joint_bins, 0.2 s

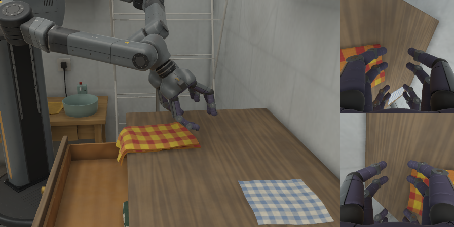R joints 68 9 -68 35 -110 46 -34, 906 26 875, 52 32 -80, -42 -72 -56, 51, tips 22 -35 176, 22 35 176, -22 35 176, -22 -35 176. L joints 79 22 -94 69 -135 81 108, 777 121 866, 46 40 -79, 45 66 60, 51, tips 22 35 176, 22 -35 176, -22 -35 176, -22 35 176. Torso joints 657. Camera 1467 -866 1314, -57 73 -38, 79 62 1

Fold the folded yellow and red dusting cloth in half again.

129 128 128 128 128 129 128 87 128 128 128 128 128 128 128 128 128 128 128 128 129 129 129 129 129 129 127 85 128 128 128 128 128 128 128 128 128 128 128 128 114
